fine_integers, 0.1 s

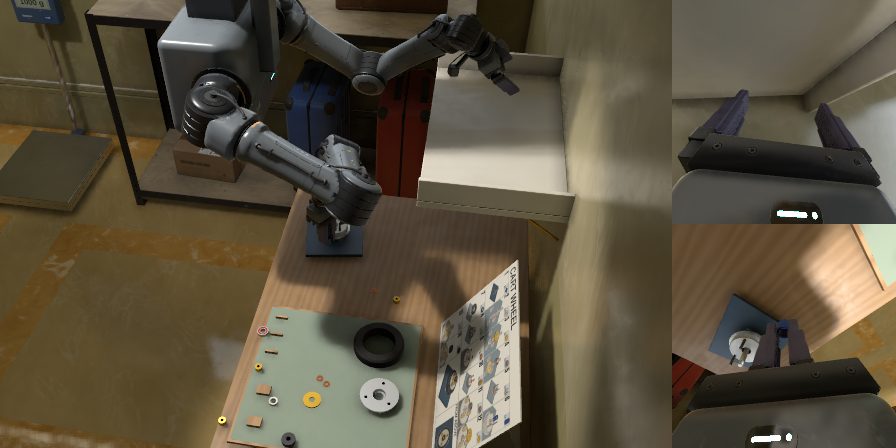R 241 -74 121, 0 0 -100, -57 -82 0, 17. L 662 243 462, 59 38 -71, -22 92 31, 94. Base. Camera 529 -1406 1459, -14 71 -69, 98 18 -2
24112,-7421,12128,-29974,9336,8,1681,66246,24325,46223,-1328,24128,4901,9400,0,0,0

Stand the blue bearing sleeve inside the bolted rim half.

23440,-2441,12428,-30353,8020,10,877,66249,24349,46220,-1318,24129,4895,9400,-6,10,1
